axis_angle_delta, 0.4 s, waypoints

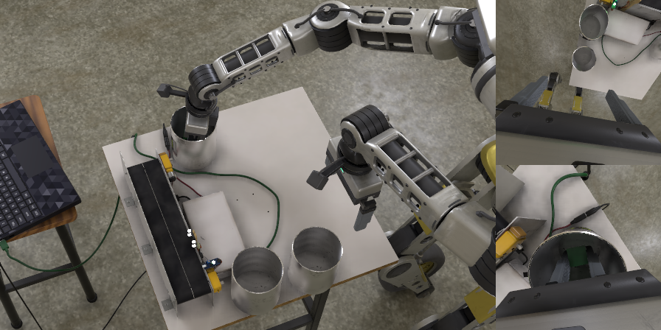R 551 -462 60, 16 -7 -99, -42 -91 0, 29. L 401 -46 355, 0 0 -100, 0 -100 0, 110. Camera 853 496 1501, -23 -49 -84, -93 38 4

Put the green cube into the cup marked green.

right position: 0.0 0.0 0.0; gripper: 4.5
